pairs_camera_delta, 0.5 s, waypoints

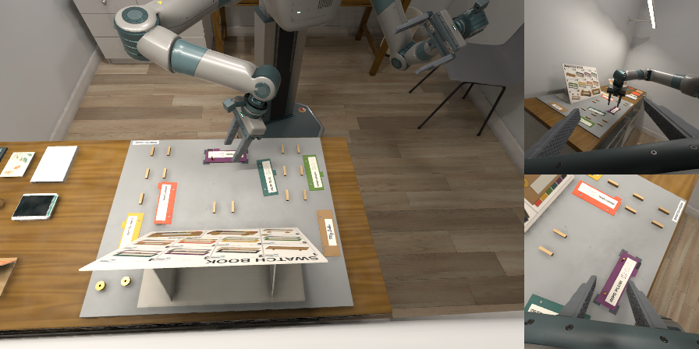R -96 -80 810, -40 57 71, -39 -81 43, 61. L 439 -372 747, -88 43 -20, -45 -89 7, 128. Base. Camera 722, 2 -52 -86

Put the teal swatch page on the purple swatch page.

R: position x=+79 y=+34 z=-18 rotation rx=-0.5 ry=-25.6 rz=-49.7 | L: position x=+0 y=+0 z=+0
